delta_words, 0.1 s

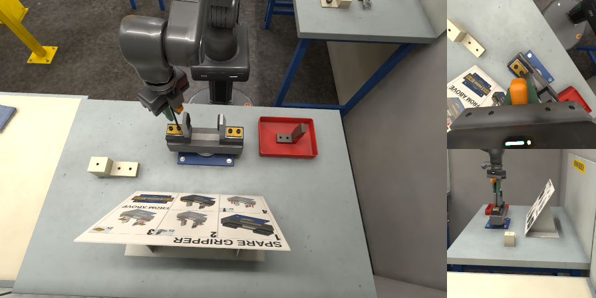R -127 494 313, 0 100 0, 63 0 77, 17. Camera 719, 2 92 39, 100 -2 0

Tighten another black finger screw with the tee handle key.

R up 3 cw 17 close 17
